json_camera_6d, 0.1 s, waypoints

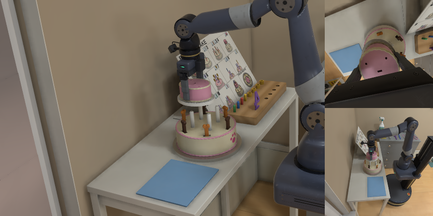R 105 -58 1758, 11 91 41, 52 -40 75, 88. Base. Camera 1740, -11 -90 -41
{"arm": {"position": [0.105, -0.058, 1.758], "rotation": [-0.847, -0.129, 0.515, 0.519, -0.403, 0.754], "gripper": 0.088}, "base": [0.000, 0.000, 0.000]}

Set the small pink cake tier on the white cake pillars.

{"arm": {"position": [0.126, -0.051, 1.772], "rotation": [-0.857, -0.133, 0.498, 0.505, -0.408, 0.761], "gripper": 0.087}, "base": [0.000, 0.000, -0.001]}
